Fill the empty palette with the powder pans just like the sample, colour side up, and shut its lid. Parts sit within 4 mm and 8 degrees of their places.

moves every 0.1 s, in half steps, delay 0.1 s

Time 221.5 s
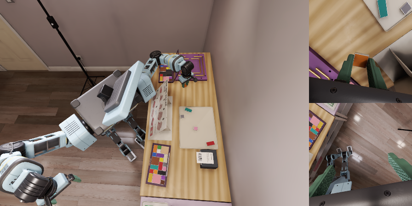C559 R391697261500600500427500431110e331676295 L541781459500600499420500439029e483749505

Re498496500 L455478575500460502500e421484521
L451486576500462502500e418486516
L449494577500462500500e416506510
L449500577502462500500
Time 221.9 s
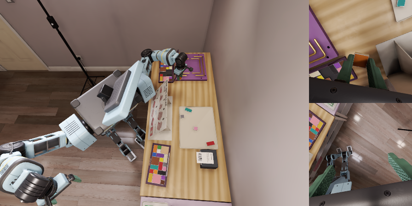C559 R391697261500600500427500431110e331675295 L530777476500600499441500419029e465748509

L450514579502462502500
L450530581500462502500
L450544581500462500500e408492492
L450558579500462500500e415492488
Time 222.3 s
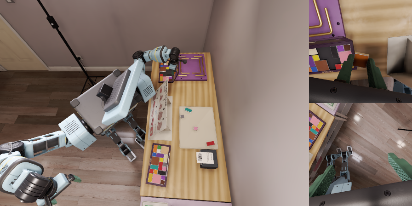C559 R392697261500600500427500431110e331675295 L520783493500600500467500406029e447749508

L451566576500462500500e429512483
L459574573500466500500
L460584570502474500500
L461586566502484500500
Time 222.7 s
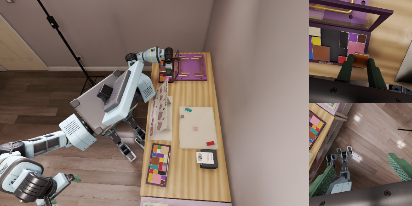C559 R391697261500600500427500431110e331675295 L510799509500600499491499400029e434754504

L463586557502492500500e470548476
L468582548e481548478
L477568534
L488550521
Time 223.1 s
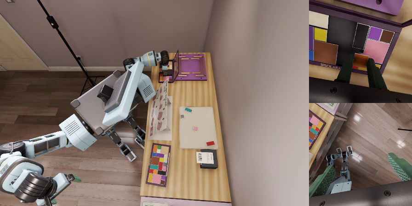C559 R391697261500600500427500431110e331675295 L503816520500600500495500400029e429762499

L494532511500500500500
L499514504
hold
hold
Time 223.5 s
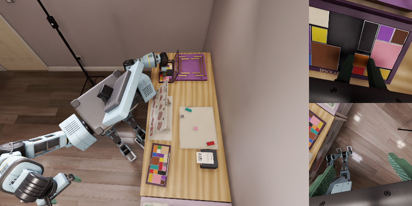C559 R391697261500600500427500431110e331675295 L502821521500600500495500400029e428764498

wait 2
L500502500
L500504500
L500508498
L502512498
hold
